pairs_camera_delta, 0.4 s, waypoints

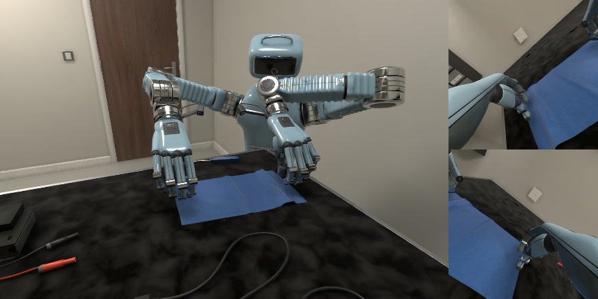R -92 85 565, 0 92 38, 28 37 -88, 26, tips 16 67 127, 25 110 127, 6 110 127, -11 111 122, -27 114 106. L 157 65 636, -1 92 38, -28 -37 89, 27, tips 16 -67 127, 25 -110 127, 6 -111 127, -12 -111 122, -28 -114 106. Camera 334, 1 -92 -38

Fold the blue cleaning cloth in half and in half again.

R: position x=-1 y=+25 z=+7 rotation rx=+0.0 ry=-0.3 rz=-0.1 grip=-1 index index_x=+0 index_y=+0 index_z=+0 middle middle_x=+0 middle_y=+0 middle_z=+0 ring ring_x=+0 ring_y=+0 ring_z=+0 little little_x=+0 little_y=+0 little_z=+0 | L: position x=-3 y=+18 z=+6 rotation rx=-0.1 ry=-0.7 rz=-0.3 grip=-1 thumb thumb_x=+0 thumb_y=+0 thumb_z=+0 index index_x=+0 index_y=+0 index_z=+0 middle middle_x=+0 middle_y=+0 middle_z=+0 ring ring_x=+0 ring_y=+0 ring_z=+0 little little_x=+0 little_y=+0 little_z=+0
